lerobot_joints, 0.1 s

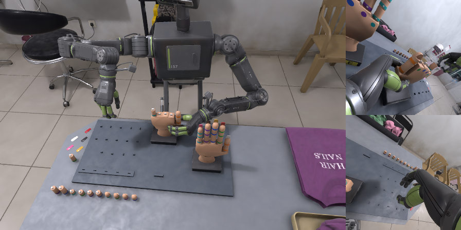R joints 125 69 -101 124 -97 89 -110, 412 -287 202, -8 5 -100, 96 -27 -9, 31, tips 15 25 124, 24 71 125, 6 72 125, -10 40 65, -21 39 59. L joints 28 35 -49 123 37 -25 93, 410 -59 103, -9 -99 -15, -100 9 -1, 22, tips 15 -29 124, 24 -66 125, 5 -66 125, -11 -43 56, -22 -41 51. Torso joints 330. Base. Camera 1028 -11 871, -66 -4 -75, -2 100 -4
{"right_j1.pos": 125.4, "right_j2.pos": 69.1, "right_j3.pos": -100.9, "right_j4.pos": 124.2, "right_j5.pos": -96.5, "right_j6.pos": 89.4, "right_j7.pos": -110.2, "right_grip.pos": 32, "right_thumb_x.pos": 15.4, "right_thumb_y.pos": 25.1, "right_thumb_z.pos": 123.5, "right_index_x.pos": 23.5, "right_index_y.pos": 70.9, "right_index_z.pos": 124.7, "right_middle_x.pos": 6.2, "right_middle_y.pos": 71.6, "right_middle_z.pos": 124.5, "right_ring_x.pos": -9.7, "right_ring_y.pos": 40.3, "right_ring_z.pos": 65.5, "right_little_x.pos": -21.1, "right_little_y.pos": 38.9, "right_little_z.pos": 59.0, "left_j1.pos": 27.5, "left_j2.pos": 34.5, "left_j3.pos": -49.4, "left_j4.pos": 122.5, "left_j5.pos": 37.0, "left_j6.pos": -25.5, "left_j7.pos": 92.5, "left_grip.pos": 23, "left_thumb_x.pos": 14.8, "left_thumb_y.pos": -28.6, "left_thumb_z.pos": 123.9, "left_index_x.pos": 24.1, "left_index_y.pos": -65.6, "left_index_z.pos": 125.4, "left_middle_x.pos": 5.5, "left_middle_y.pos": -65.5, "left_middle_z.pos": 125.5, "left_ring_x.pos": -10.6, "left_ring_y.pos": -43.2, "left_ring_z.pos": 56.0, "left_little_x.pos": -22.4, "left_little_y.pos": -41.4, "left_little_z.pos": 50.7, "t1.pos": 330.3, "forward.pos": 0.0, "left.pos": 0.0, "turn_left.pos": 0.0}

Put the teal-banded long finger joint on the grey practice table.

{"right_j1.pos": 128.2, "right_j2.pos": 62.0, "right_j3.pos": -99.7, "right_j4.pos": 127.3, "right_j5.pos": -95.9, "right_j6.pos": 88.5, "right_j7.pos": -104.9, "right_grip.pos": 39, "right_thumb_x.pos": 15.4, "right_thumb_y.pos": 20.1, "right_thumb_z.pos": 124.2, "right_index_x.pos": 23.4, "right_index_y.pos": 72.8, "right_index_z.pos": 125.7, "right_middle_x.pos": 6.2, "right_middle_y.pos": 72.9, "right_middle_z.pos": 125.4, "right_ring_x.pos": -9.7, "right_ring_y.pos": 40.4, "right_ring_z.pos": 66.3, "right_little_x.pos": -20.9, "right_little_y.pos": 39.0, "right_little_z.pos": 60.0, "left_j1.pos": 27.4, "left_j2.pos": 34.6, "left_j3.pos": -49.7, "left_j4.pos": 122.3, "left_j5.pos": 37.0, "left_j6.pos": -25.4, "left_j7.pos": 92.4, "left_grip.pos": 7, "left_thumb_x.pos": 15.9, "left_thumb_y.pos": -58.2, "left_thumb_z.pos": 112.8, "left_index_x.pos": 22.0, "left_index_y.pos": -49.4, "left_index_z.pos": 120.3, "left_middle_x.pos": 5.9, "left_middle_y.pos": -51.2, "left_middle_z.pos": 120.0, "left_ring_x.pos": -10.8, "left_ring_y.pos": -43.4, "left_ring_z.pos": 55.9, "left_little_x.pos": -22.0, "left_little_y.pos": -41.4, "left_little_z.pos": 50.6, "t1.pos": 330.4, "forward.pos": 0.0, "left.pos": 0.2, "turn_left.pos": 0.0}
